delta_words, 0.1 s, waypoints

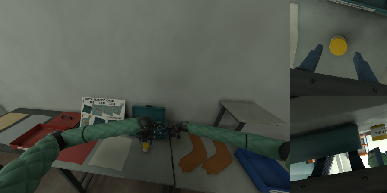R 130 674 567, -93 37 4, -5 0 -100, 34. L 2 624 441, 2 99 12, 99 0 -14, 65. Camera 717, 0 49 87, 100 0 0

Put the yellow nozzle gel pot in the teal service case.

R right 0 tipaway 0 L right 1 up 1 tipaway 0
